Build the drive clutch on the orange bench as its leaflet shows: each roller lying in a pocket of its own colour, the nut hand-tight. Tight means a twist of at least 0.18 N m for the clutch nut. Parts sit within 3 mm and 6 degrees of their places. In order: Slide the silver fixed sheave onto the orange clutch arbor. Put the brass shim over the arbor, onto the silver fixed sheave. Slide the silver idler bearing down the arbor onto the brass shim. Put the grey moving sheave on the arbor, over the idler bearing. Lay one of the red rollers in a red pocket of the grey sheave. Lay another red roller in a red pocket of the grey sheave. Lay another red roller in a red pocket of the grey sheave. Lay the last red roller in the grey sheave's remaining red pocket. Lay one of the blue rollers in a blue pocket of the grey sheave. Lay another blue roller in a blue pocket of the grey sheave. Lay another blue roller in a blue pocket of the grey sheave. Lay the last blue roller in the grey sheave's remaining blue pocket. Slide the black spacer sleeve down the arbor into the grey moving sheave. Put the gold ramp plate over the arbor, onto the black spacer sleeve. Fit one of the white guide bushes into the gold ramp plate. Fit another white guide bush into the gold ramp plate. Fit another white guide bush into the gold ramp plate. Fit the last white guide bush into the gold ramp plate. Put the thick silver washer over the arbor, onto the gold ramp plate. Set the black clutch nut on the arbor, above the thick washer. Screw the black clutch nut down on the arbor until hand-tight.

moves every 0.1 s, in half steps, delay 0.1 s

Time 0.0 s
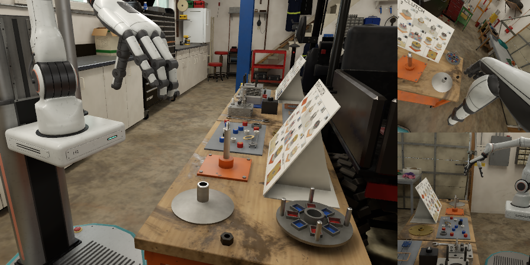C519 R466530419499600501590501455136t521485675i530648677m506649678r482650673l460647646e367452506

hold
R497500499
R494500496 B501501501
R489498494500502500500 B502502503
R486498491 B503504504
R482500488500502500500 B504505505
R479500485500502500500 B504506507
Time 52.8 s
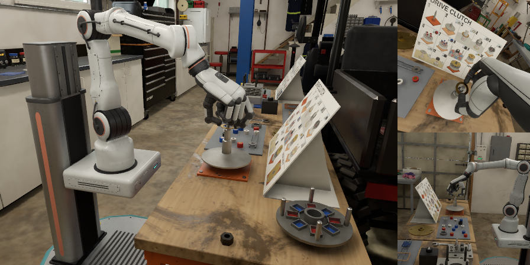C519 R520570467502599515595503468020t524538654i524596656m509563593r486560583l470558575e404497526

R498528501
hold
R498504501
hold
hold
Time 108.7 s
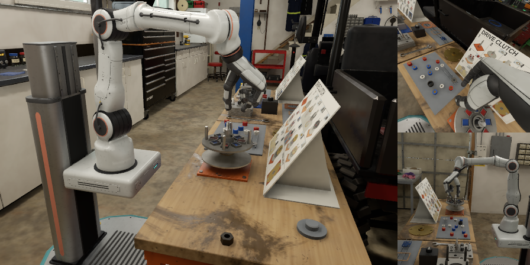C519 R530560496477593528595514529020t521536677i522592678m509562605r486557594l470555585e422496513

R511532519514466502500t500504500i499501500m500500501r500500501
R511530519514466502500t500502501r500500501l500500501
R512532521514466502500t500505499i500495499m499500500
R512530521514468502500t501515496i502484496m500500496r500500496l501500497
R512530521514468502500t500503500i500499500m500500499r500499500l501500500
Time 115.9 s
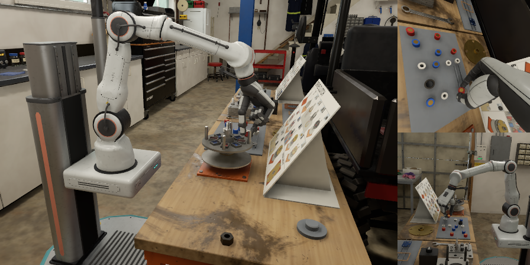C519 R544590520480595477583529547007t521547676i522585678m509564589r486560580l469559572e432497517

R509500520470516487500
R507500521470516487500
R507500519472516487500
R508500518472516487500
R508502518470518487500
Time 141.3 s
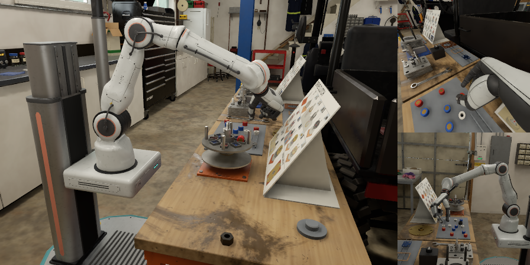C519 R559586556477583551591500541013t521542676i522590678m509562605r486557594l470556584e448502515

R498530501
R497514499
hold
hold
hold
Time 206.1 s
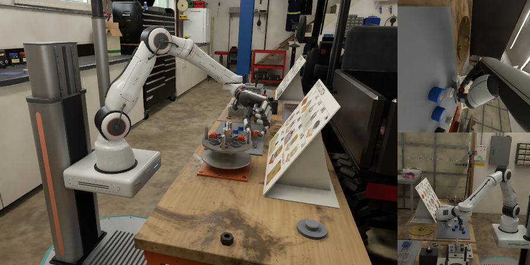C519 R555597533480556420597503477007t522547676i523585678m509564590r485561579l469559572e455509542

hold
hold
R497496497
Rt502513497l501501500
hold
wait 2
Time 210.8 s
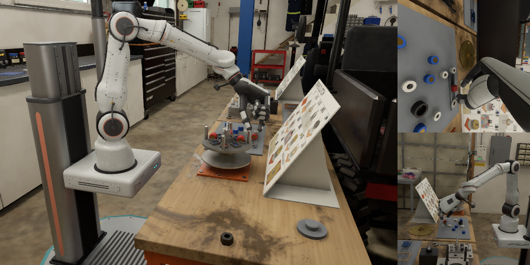C519 R552590531504579439591522534012t521542677i522590678m509562605r485557593l470555585e429497523

R496492491522470510500
R498494490520472510500
R498498492521472512500
R499500494523472511500
R498502492523472511500
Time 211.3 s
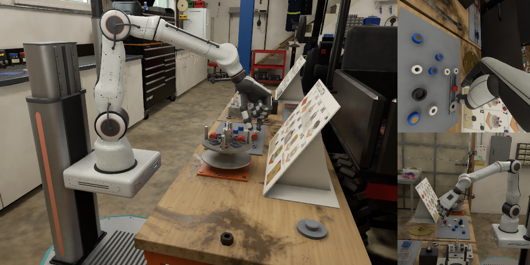C519 R552589530510588454578522559012t521542677i522590678m509562605r485557593l470555585e425496519

R498502492521472512500
R499502494521472512500
R502502495521470512500
R502502495521470512500
R499504494521472512500
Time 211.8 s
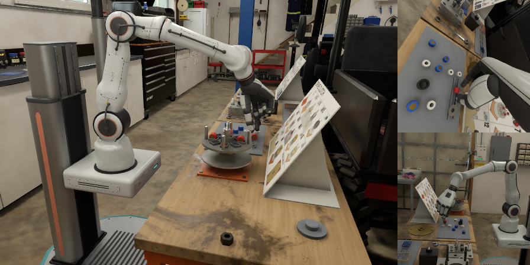C519 R552590529510597476553515583012t521542677i522590678m509562605r485557593l470555585e432498517

R499504494521472512500
R502504495521472512500
R502502495518474511500
R500502496516480510500
R499502498512486508500
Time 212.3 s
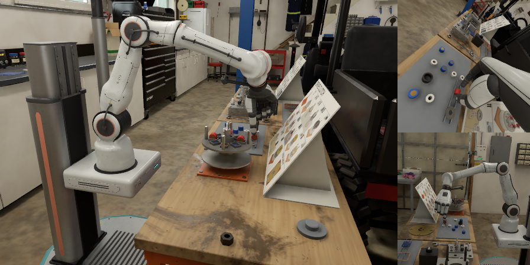C519 R553591528504600496528503596012t521542677i522590678m509562605r485557593l470555585e446502513

R499502498507490506500
hold
hold
hold
hold
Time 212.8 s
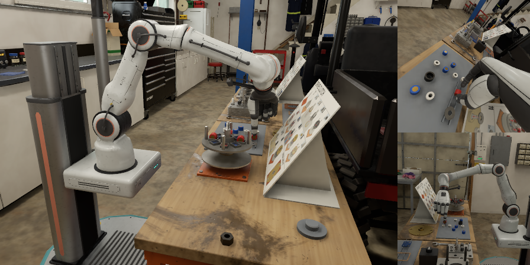C519 R553591528500600502521498598012t521542677i522590678m509562605r485557593l470555585e452504511

hold
R497502499
R497506499
R497510499
R498512501
R498514501
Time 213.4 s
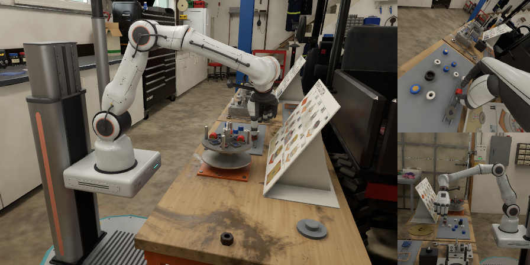C519 R553593528500600502521498598012t521542677i522590678m509562605r485557593l470555585e452504511

R498512501502500499500
R497508499
R499504498
hold
R497498499
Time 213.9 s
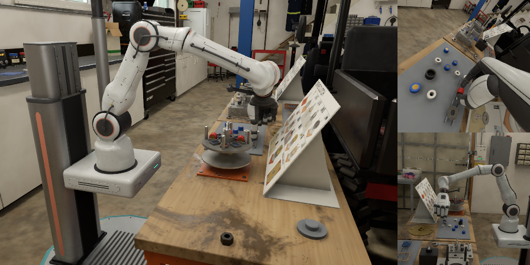C519 R553596529500600503521497598012t521542677i522590678m509562605r485557593l470555585e453505511

hold
hold
Rt500505500i500496500
Rt500507500i500494500
Ri500494500
Rt500506500i501494500
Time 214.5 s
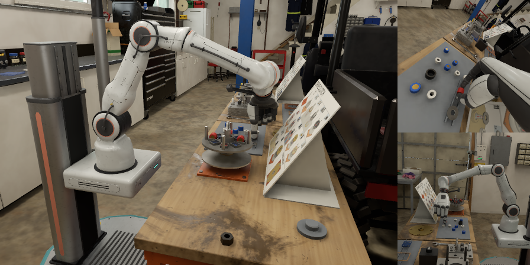C519 R553596529500600503521497598007t521546677i522587679m509562605r485557593l470555585e453505511

Rt500502499i500497499
Rt500507498i501493498m500500498r500500499l500500499
Rt501511496i502489496m500499495r500500496l501500496
Rt501514496i502488496
Rm500500495r500500496l501501496
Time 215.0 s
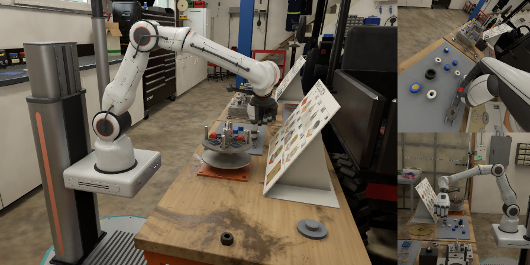C519 R553596529500600503521497598002t521549677i523584678m509562603r485557592l470555583e453505511

Rt501514496i501487496m500500495r500501496l501501496
Rr500501496
Rm500500496r500501496l500501497
Rm500500496r500501496l500501497
hold
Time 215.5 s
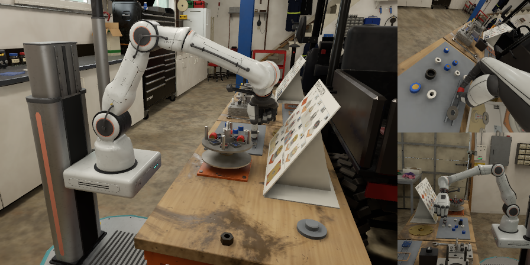C519 R553596529500600503521497598002t521549677i522583678m509562596r486558586l471557577e453505511

Rt502514496m500500496r500501496l500501497
R497494499
R497478499m500501497r500501497l500501498
R497458497
R493444490500508500500m500502498r499502499l500501499
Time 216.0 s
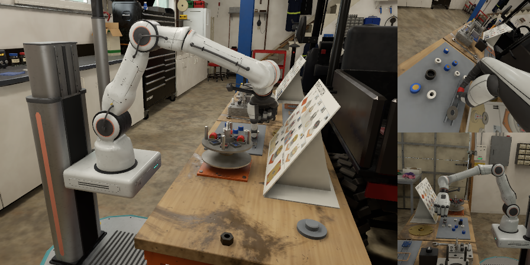C519 R553594529500600503521497598002t521549677i522583678m510562591r486559581l470559573e453504511

R488442484500518500500
R481450473500526500500
R475462465500532500500
R474468463500536500500
R474466463500536500500
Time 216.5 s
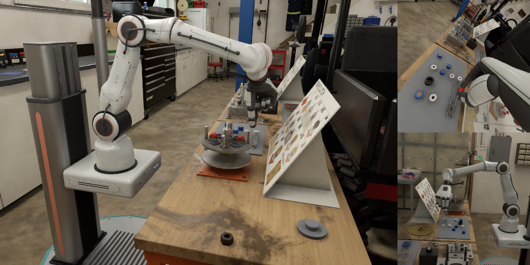C519 R550582524501600502535497594003t521549677i522583678m510564589r485561580l469560572e441500512

R472466464500536500500
R472466462500536500500
R472466464497534499500
R474468463497534499500
R474468463498536501500
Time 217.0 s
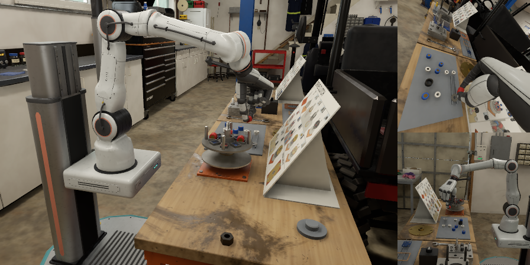C519 R542573514502600503567497574003t521549677i522583678m510564589r485561580l469560572e425496515

R474468463498536501500
R472466464499536498500
R473466466499534498500
R474466463498534501500
R476468463498534501500
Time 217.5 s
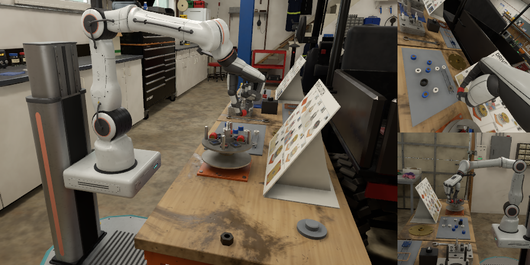C519 R535564504503600502588496547003t521549677i522583678m510564589r485561580l469560572e410496519

R475474454498534501500
R474478444498534501500
R472486429498532501500
R468494416498530501500
R468500411498530501500
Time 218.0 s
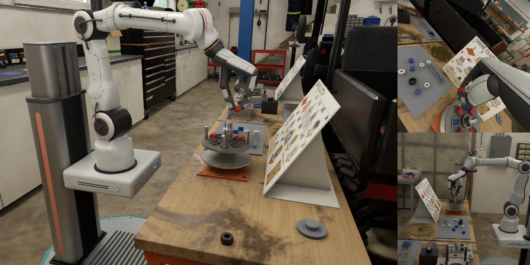C519 R529558490504600501599496515003t521549677i522583678m510564589r485561580l469560572e401497524

R470498411498530501500
R470498412496530502500
R470500412496530502500
R474510424496526502500
R477524436497520503500
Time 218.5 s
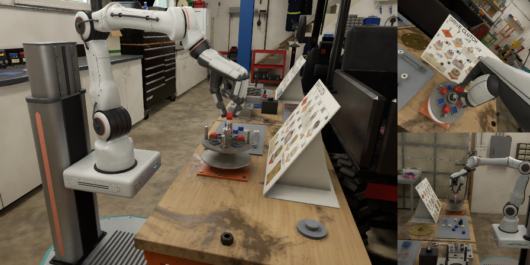C519 R520557467504600501599496487003t521549677i522583678m510564589r485561580l469560572e402497527

R487546462499512503500
R496564486498504501500
R500558500
R499538503
R498518501
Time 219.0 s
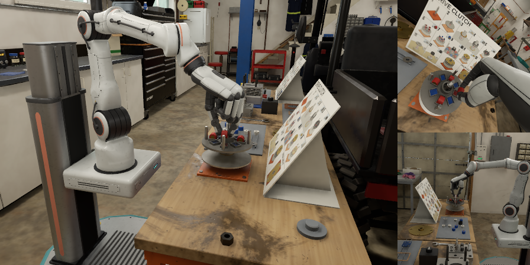C519 R517569458503600500597497477003t521549677i522583678m510564589r485561580l469560572e404497527

hold
R500500500
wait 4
R500500500
hold
hold
hold
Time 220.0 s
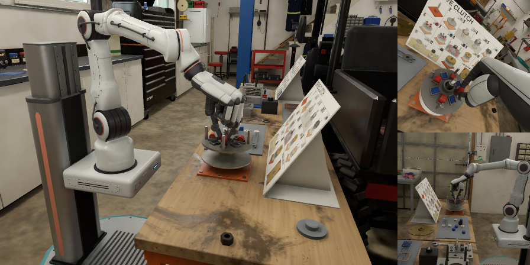C519 R518572458503600499597497477003t521549677i522583678m510564589r485561580l469560572e404497527

R500500500
R500502500
R500504500
R500504500
R500504500
R500504500
R500504500
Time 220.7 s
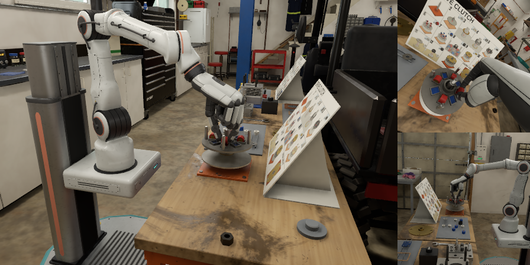C519 R518573458503600500597497477003t521549677i522583678m510564589r485561580l469560572e404497527

R500504500
R500504500
R500504500
hold
R498504501
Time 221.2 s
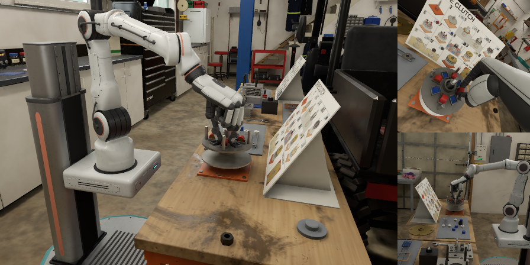C519 R518575458503600499597497477003t521550677i522583678m510564589r485561580l469560572e404497526

hold
hold
hold
Rt501507498i501493498
Rt500499500i500499500
Ri500501500
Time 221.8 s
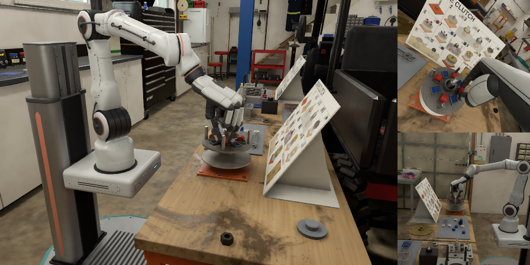C519 R518575458503600499597497477003t521550677i522584678m510564589r485561580l469560572e404497526

R500502500t500498500i500501500
Rt501497500i500502499
Rt501496500i500503499
Rt500495501i499504500
Rt500494501i499504501
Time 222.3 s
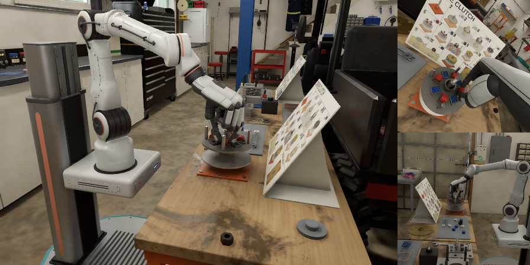C519 R518575458503600499597497477005t521549676i522586678m510564589r485561580l469560572e404497526

R499494503t501493501i499504501
R498484501t501493501i499505501
R500470500t502494501i500503500
R500454500t501500500i500499500m500499505r500499502l500499502
R500446500t500502500m500498510r501497508l501497508
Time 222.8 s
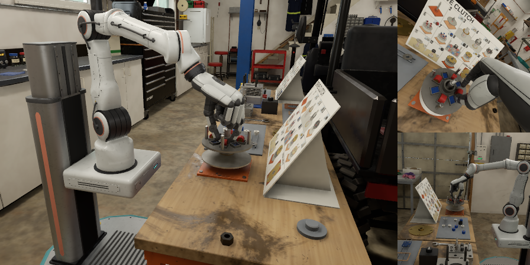C519 R518573458503600500597497477014t521542677i521591679m510564589r485561580l469560572e404497527

R500446500t499503500i500498500m499497511r501498506l500498506
R500456500m499497506r501498509l500499507
R500468500t500501500m500499505r500499507l500499506
R500482500m500500503r500499506
Rm500501503
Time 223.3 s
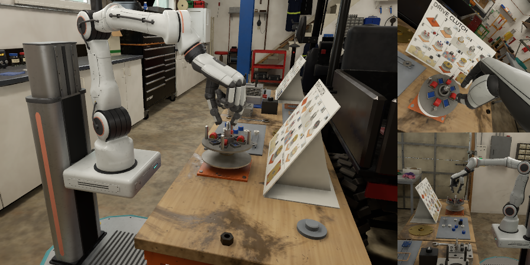C519 R518560458503600499597497477009t521544677i522589678m509560601r486557591l470557582e403497527

Rm500501502r500500501
R499500498m500501502
Rm500501502
R504500509t500497500i500502500
R510500526504498498500
R520498548506496499500
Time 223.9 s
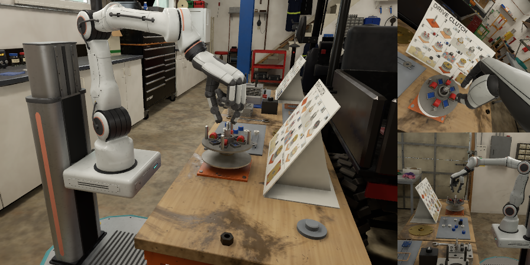C519 R518559459503600500597497477010t521544677i522589678m509562605r486557593l470556584e403497527

R527498567511496499500
R533500580513494499500
R536500583513494499500
R537500584513494499500
R537500584514494498500
